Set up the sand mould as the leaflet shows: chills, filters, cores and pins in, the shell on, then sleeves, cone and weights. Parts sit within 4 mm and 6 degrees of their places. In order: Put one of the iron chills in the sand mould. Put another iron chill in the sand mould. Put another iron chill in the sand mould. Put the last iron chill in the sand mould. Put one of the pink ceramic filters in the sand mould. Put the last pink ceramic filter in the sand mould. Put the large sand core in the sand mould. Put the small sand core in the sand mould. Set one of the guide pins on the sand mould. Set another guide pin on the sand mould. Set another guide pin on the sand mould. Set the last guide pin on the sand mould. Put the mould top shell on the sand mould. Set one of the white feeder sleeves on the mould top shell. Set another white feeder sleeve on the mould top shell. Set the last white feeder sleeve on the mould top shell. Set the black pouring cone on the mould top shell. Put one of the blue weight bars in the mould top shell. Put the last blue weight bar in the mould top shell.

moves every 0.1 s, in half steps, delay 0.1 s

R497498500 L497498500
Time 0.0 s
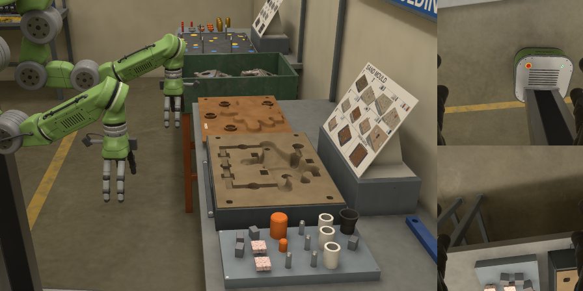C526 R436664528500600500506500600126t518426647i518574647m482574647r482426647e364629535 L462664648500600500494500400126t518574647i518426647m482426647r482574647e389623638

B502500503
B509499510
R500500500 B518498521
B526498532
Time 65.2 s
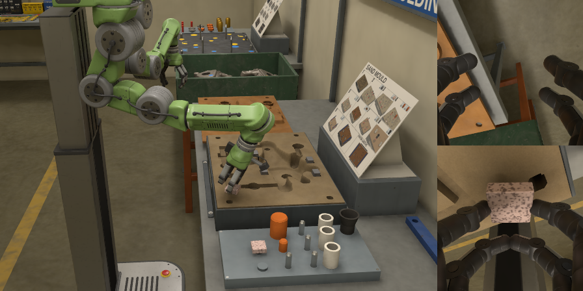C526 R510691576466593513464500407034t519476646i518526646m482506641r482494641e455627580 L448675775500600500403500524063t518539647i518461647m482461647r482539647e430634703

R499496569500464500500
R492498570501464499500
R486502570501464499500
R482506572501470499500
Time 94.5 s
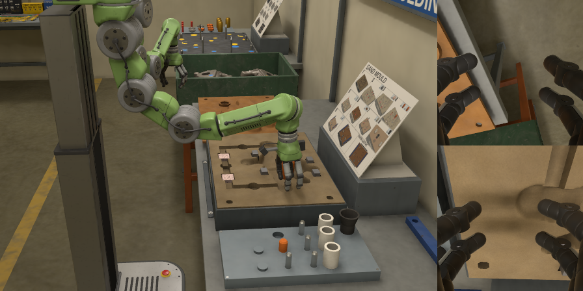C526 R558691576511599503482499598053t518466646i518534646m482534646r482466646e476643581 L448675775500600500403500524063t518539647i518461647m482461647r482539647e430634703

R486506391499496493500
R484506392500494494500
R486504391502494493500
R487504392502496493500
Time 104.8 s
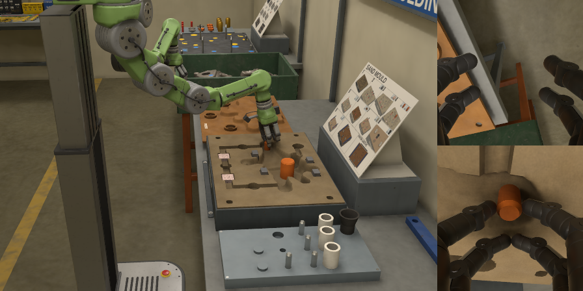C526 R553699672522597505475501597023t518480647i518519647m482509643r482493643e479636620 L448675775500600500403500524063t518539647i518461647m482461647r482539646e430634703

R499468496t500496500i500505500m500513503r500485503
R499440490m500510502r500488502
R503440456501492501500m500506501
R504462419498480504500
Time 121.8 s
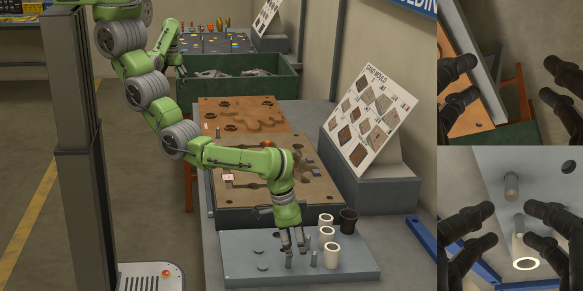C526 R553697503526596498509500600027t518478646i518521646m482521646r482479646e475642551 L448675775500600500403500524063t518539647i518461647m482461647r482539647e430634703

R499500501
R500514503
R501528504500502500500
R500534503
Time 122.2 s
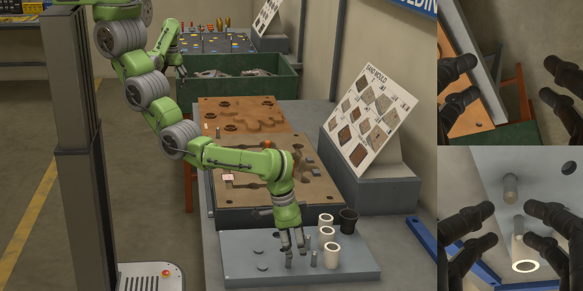C526 R553700504526596498509499600027t518478646i518521646m482521646r482479646e475642551 L448675775500600500403500524063t518539647i518461647m482461647r482539647e430634703

R499530501
R496520501
hold
hold
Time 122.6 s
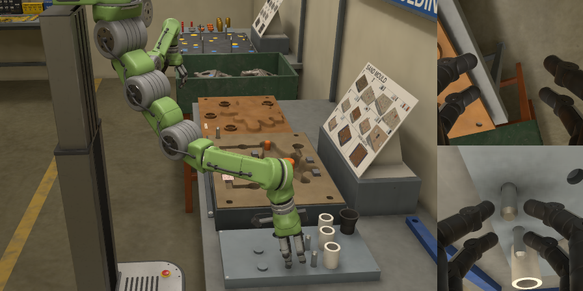C526 R553705504526596498510500600027t518478646i518521646m482521646r482479646e475642551 L448675774500600500403500524063t518539647i518461647m482461647r482539647e430634703

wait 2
Rt500502500i500498500m500498500r500502500
Rt500508500i500493500m500493500r500508500
Rt500505499i500496499m500496499r500504499
Rt500513495i500481492m500481492r500520492
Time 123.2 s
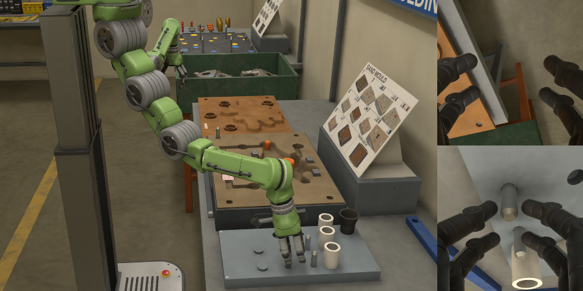C526 R553705504526596498510500600017t518484646i518517646m482517646r482484646e475643552 L448675775500600500403500524063t518539647i518461647m482461647r482539646e430634703

Rt500503500i500497500m500497500r500503500
Rt500497501i500504502m500500502r500501502
Rm500503504r500496504
Rt500512495i500481492m500485493r500516493
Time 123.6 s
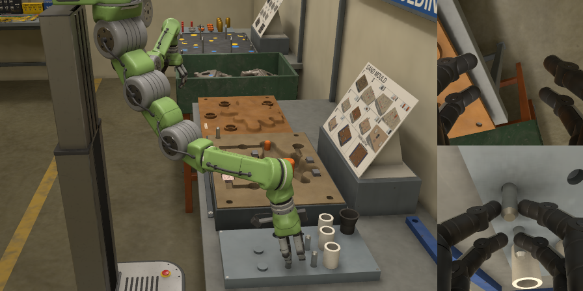C526 R553705504527596498510500600016t518484646i518516646m482512646r482489646e475643552 L448675775500600500403500524063t518539647i518461647m482461647r482539647e430634703

Rt500528486i500462478m500465478r500535477
Rt500534479i500454466m500459467r500541466
Ri500456467m500463470r500537469
Ri500456468m500463472r500537471
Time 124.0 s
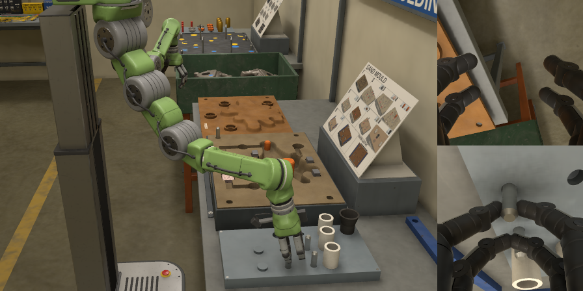C526 R553705504526596498510500600009t518488645i518512645m482505643r482496643e475643552 L448675774500600500403500524063t518539647i518461647m482461647r482539647e430634703

Rt500531481i500457469m500464473r500536472
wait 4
R499496501
hold
hold
Rt501530482i500458470m500465474r500535473
hold
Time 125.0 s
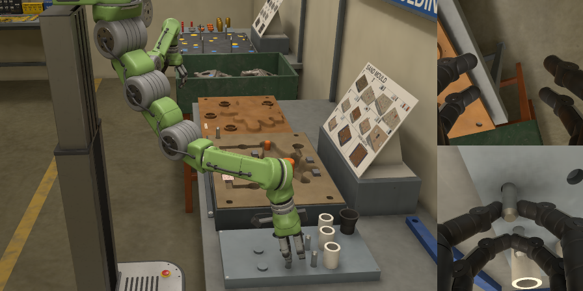C526 R553705504527596498510500600009t518488645i518512645m482505643r482496643e475643552 L448675774500600500403500524063t518539647i518461647m482461647r482539647e430634703

R499496501t500531480i500456468m500464472r500537471
R499474501t500532480i500456467m500463471r500538470
R497448500
R497422500
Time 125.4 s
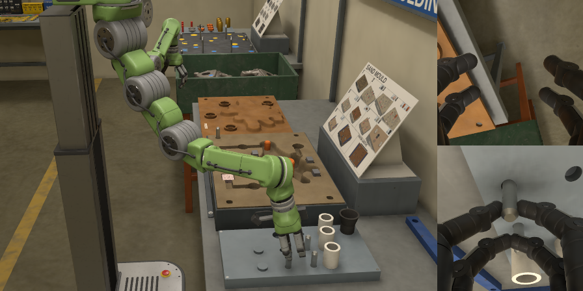C526 R554701504527596498510500600009t518488645i518512645m482505643r482496643e475643552 L448675774500600500403500524063t518539647i518461647m482461647r482539647e430634703

R497410500
R499412501
R499424501
R499442501
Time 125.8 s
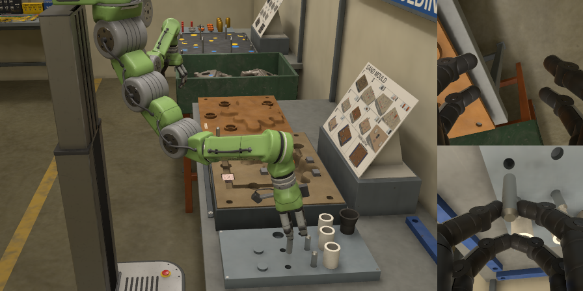C526 R553683504527596497510500600009t519488645i518512645m482505643r482496643e476640551 L448675775500600500403500524063t518539647i518461647m482461647r482539647e430634703

R499454499
R499474499
hold
hold
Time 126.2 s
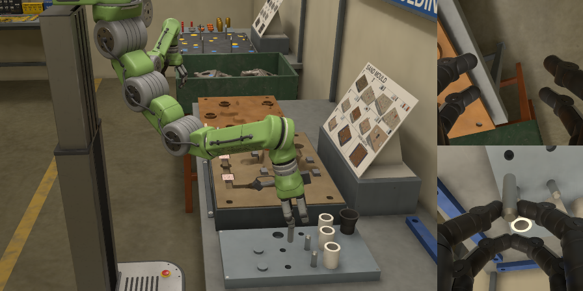C526 R553677504527596498510500600009t519488645i518512645m482505643r482496643e477638550 L448675774500600500403500524063t518539647i518461647m482461647r482539646e430634703

hold
B505503500
B515508500
R500498503 B526514500
R507498507499500501500 B536519500
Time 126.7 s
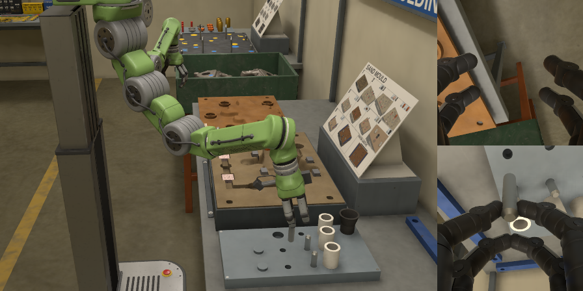C526 R555677505527596498510499600009t519488645i518512645m482505643r482496643e480638551 L450674775500600500403500524063t518539647i518461647m482461647r482539646e433634705

B545524500
B550527501
B553529501
B553528500
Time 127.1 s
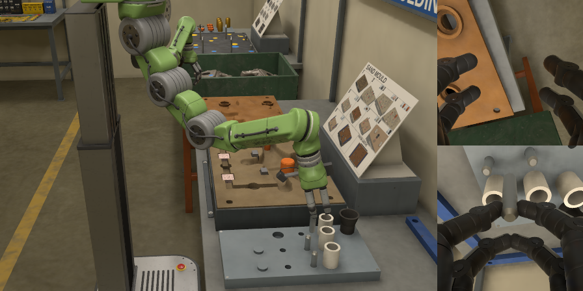C526 R573677516526596498509500600009t519488645i518512645m482505643r482496643e497638562 L467675787500600500403500524063t518539647i518461647m482461647r482539647e449634716

B550527500
B544524500
R493498498 B537520500
B527514500
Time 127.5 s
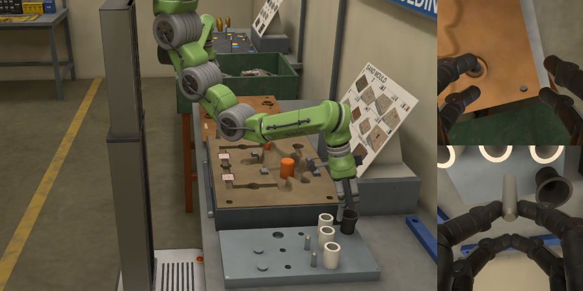C526 R595677531526596497510500600009t519488645i518512645m482505643r482496643e520638577 L490675801500600500403500524063t518539647i518461647m482461647r482539647e473634730

B516508500
hold
hold
hold
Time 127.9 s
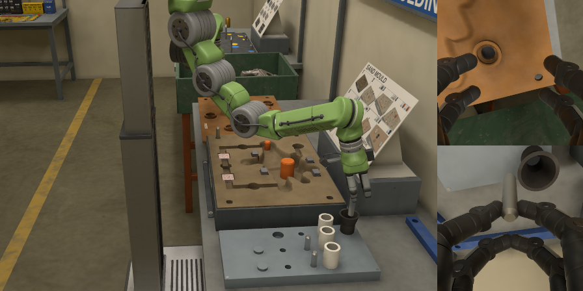C526 R600677534526596497510500600009t519488645i518512645m482505643r482496643e524639580 L495675805500600500403500524063t518539647i518461647m482461647r482539647e477634733

hold
hold
hold
hold
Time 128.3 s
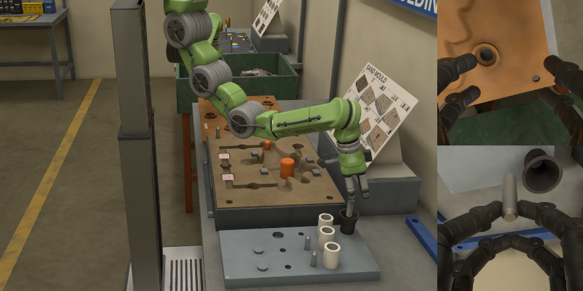C526 R600677534526596498509500600009t519488645i518512645m482505643r482496643e524638579 L494675804500600500403500524063t518539647i518461647m482461647r482539647e477634733

hold
hold
hold
R471498510500498500500
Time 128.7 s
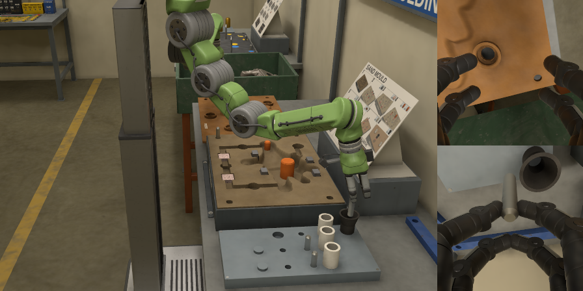C526 R600677534526596497509500600009t519488645i518512645m482505643r482496643e524638580 L495675804500600500403500524063t518539647i518461647m482461647r482539646e477634733

R444500522500492500500
R421502533500482500500
R408500536500474500500
R398500537500470500500
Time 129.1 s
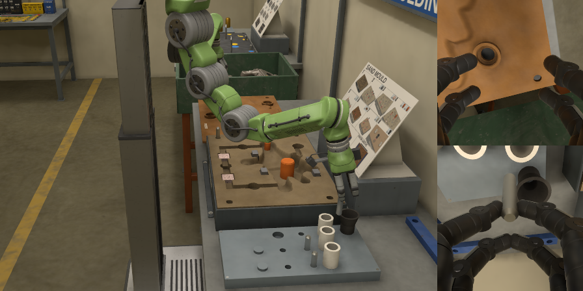C526 R588677539527596499501500600009t519488645i518512645m482505643r482496643e513646585 L495675804500600500403500524063t518539647i518461647m482461647r482539647e477634733

R398502537501468501500
R400504539501468501500t500532479i501455466
R400504539501466501500i501455466
R400504539501466501500i501455466
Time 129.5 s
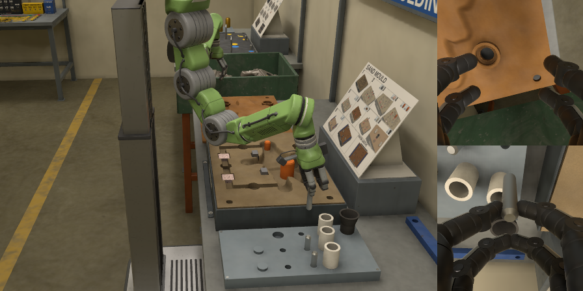C526 R570678546527596504482501598009t519488645i518512645m482505643r482496643e502650591 L495675804500600500403500524063t518539647i518461647m482461647r482539647e477634733

R400504539501466501500i501455467
R400504539501466501500
R398502537501466501500
R398504537503466503500i501455467
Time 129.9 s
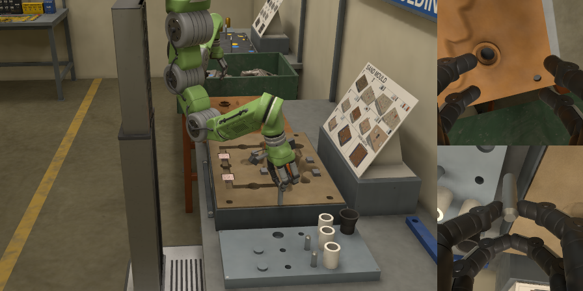C526 R549678554525596510459501591009t519488645i518512645m482505643r482496643e489651601 L495675804500600500403500524063t518539647i518461647m482461647r482539647e477634733

R401504537503468503500i501455467
R402506536500468503500i501455467
R407506535500470503500i501455467
R418508532501476501500i501455467
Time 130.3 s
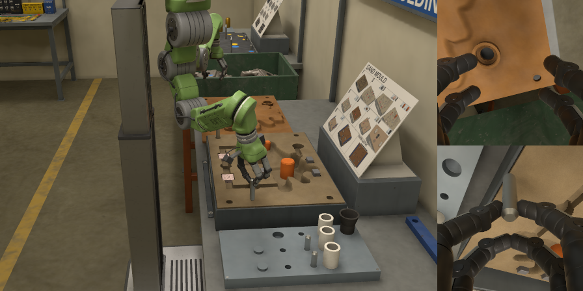C526 R528679562522596516439501579009t519488645i518512645m482505643r482496643e479646614 L495675804500600500403500524063t518539647i518461647m482461647r482539647e477634733

R433510527501484501500i501455467
R453516517i501455467
R474522508i501455467
R489518502501498501500i501455467
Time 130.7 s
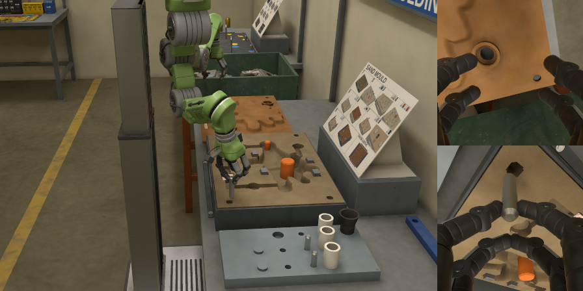C526 R514681568520596518430501572009t519488645i518512645m482505643r482496643e475642625 L494675805500600500403500524063t518539647i518461647m482461647r482539647e477634733

R496506498i501455467
Ri502455467
Ri502455467
Ri502455467
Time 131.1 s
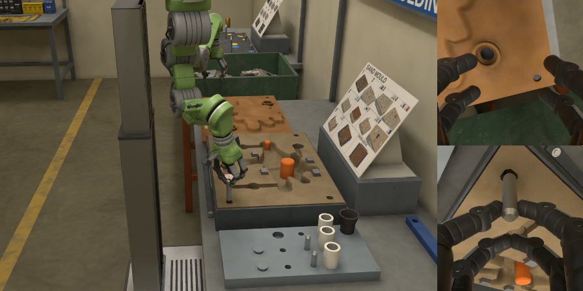C526 R513683568519596519430500571009t519488645i518512645m482505643r482496643e474642626 L495675804500600500403500524063t518539647i518461647m482461647r482539647e477634733

Ri502455467
R499502499i502455467
R500502497i502455467
Ri502455467
Ri502455467
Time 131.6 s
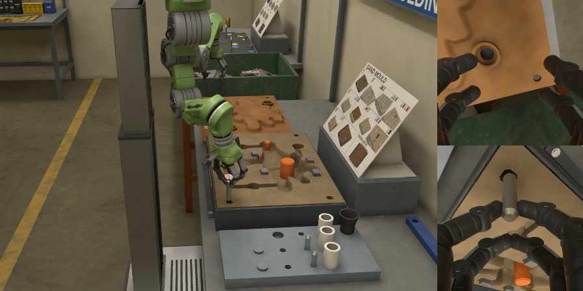C526 R513684568519596519430500571009t519488645i518512645m482505643r482496643e474643625 L495675804500600500403500524063t518539647i518461647m482461647r482539647e477634733

Ri502455467e495470510
Ri502455467e495470510
Ri502455467
Ri502455467
R500502500i502455467
R501506501i502455467
R501508501i502455467
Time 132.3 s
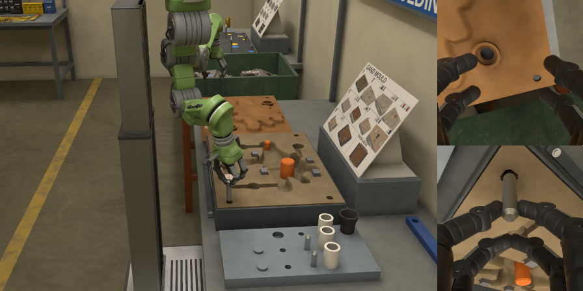C526 R513684568519596519430500571009t519488645i518512645m482505643r482496643e474643625 L495675804500600500403500524063t518539647i518461647m482461647r482539647e477634733

R500510500501500499500i502455466
R499510499i502455466e500502503
R499512499i502455467e498500504
R500512500i502455467e498500504
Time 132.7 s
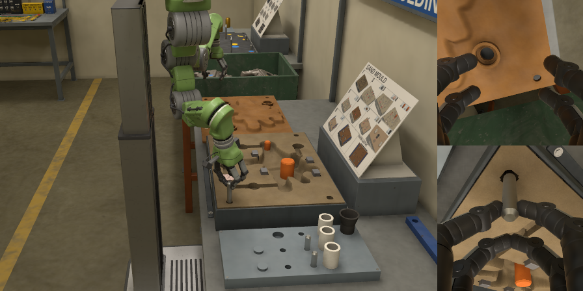C526 R513686569519596520430500571009t519488645i518512645m482505643r482496643e474644626 L495675804500600500403500524063t518539647i518461647m482461647r482539647e477634733

R500512500i502455467
R499510499i502455466
R499510499i502455466
R499510499i502455467
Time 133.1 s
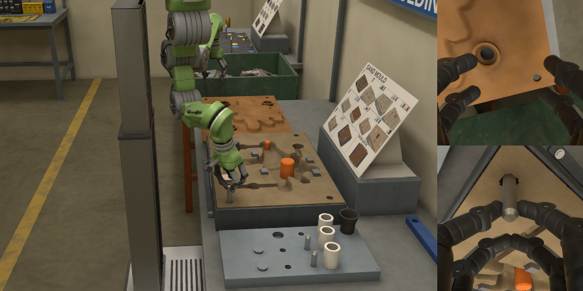C526 R513688569519596520430500571009t519488645i518512645m482505643r482496643e474644626 L495675804500600500403500524063t518539647i518461647m482461647r482539647e477634733

R499510499i502455467
R499510499i502455467
R499512499i502455466
Ri502455466
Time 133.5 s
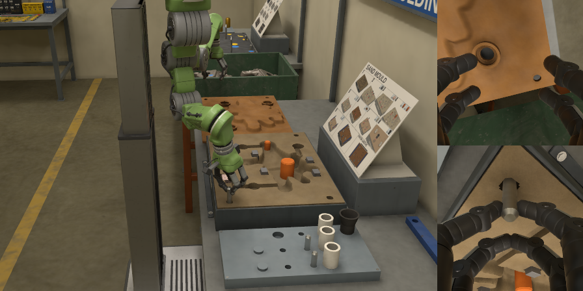C526 R513691569519596520430500571009t519488645i518512645m482505643r482496643e474646626 L495675804500600500403500524063t518539647i518461647m482461647r482539647e477634733

Ri502455467
R500500500i502455467
Ri502455467
Rt499527485i502462475m500468478r500532477
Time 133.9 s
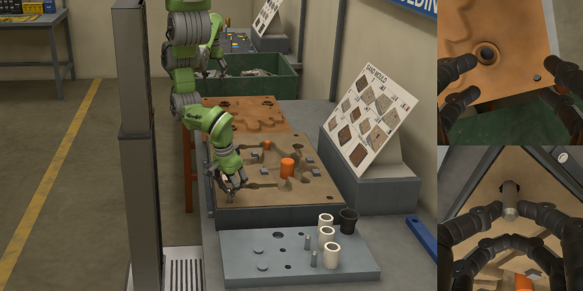C526 R513692569519596520430500571009t519488645i518512645m482505643r482496643e474646626 L495675804500600500403500524063t518539647i518461647m482461647r482539647e477634733

R499502499t500511495i501484493m500486493r500514493
R499504499t500499500i500500501m500500501r500500501
Ri500501500m500501500r500499500
Rt500499499i500501499m500501499r500499499
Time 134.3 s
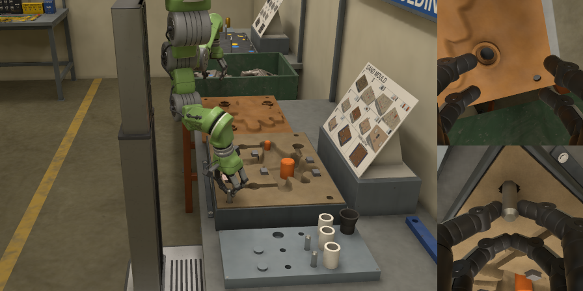C526 R513692569519596520430500571011t518487645i518514646m482506644r482495644e474646626 L495675804500600500403500524063t518539647i518461647m482461647r482539646e477634733

Rt500499500i500501500m500501499r500499499
Rt500495500i500504500m500506500r500494500
R499496499t500492501i500506501m500510502r500489502
R500470497m500511502r500489502
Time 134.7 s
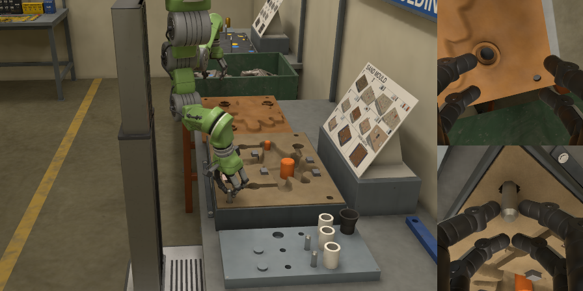C526 R513692569519596520430500571019t518482645i518517646m482510643r482490644e474646626 L495675804500600500403500524063t518539647i518461647m482461647r482539647e477634733

R502442496500502500500t500498501m500508502r500491502
R516450482500514500500m500505502
R531478469499528501500r500497501e508500471
R534498466497536503500m500502501e507506475
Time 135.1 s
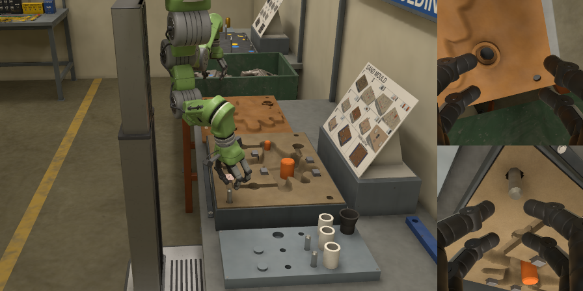C526 R516684566521596518435500576027t518479646i518521646m482520646r482480646e475643624 L494675805500600500403500524063t518539647i518461647m482461647r482539646e477634733

R526502473497538503500e503508486
R522502477499538501500
R519502479499538501500r500499500
R518502481497538503500
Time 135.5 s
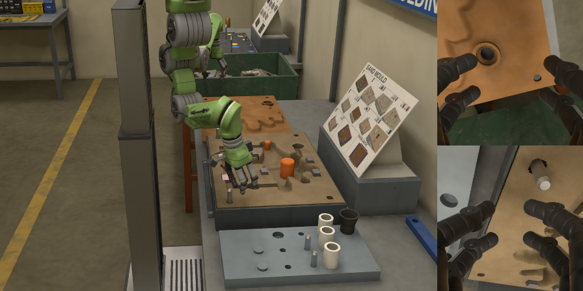C526 R521684560522597511458500591026t518479646i518521646m482521647r482479646e476645620 L495675804500600500403500524063t518539647i518461647m482461647r482539646e477635733

R519504482498538504500
R520504481500538503500
R519504479500538503500
R519502479500538503500
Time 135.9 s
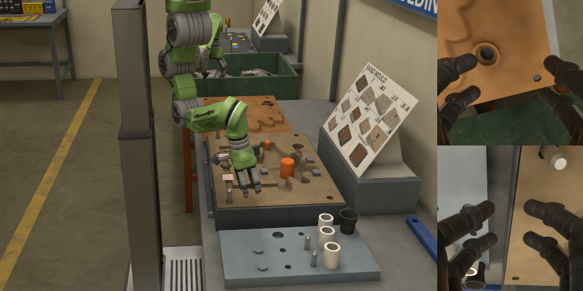C526 R526685556521598503488500599026t518479646i518521646m482521647r482478646e477649617 L495675804500600500403500524063t518539647i518461647m482461647r482539647e477635733

R520502481500538503500
R519504479500538503500
R519504479500538503500
R519504479500538503500
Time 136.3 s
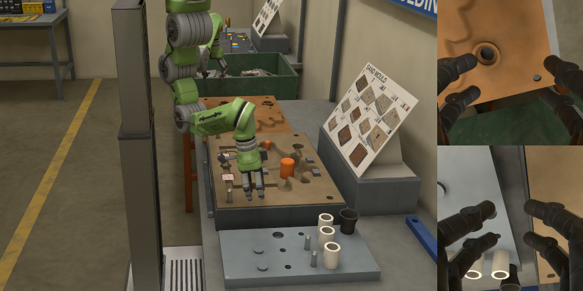C526 R530686552519598498512500599026t518479646i518521646m482521647r482478646e479651614 L495675804500600500403500524063t518539647i518461647m482461647r482539647e477635733

R520504481500538503500
R520504481500538503500
R520504481501538504500
R519502479501540504500
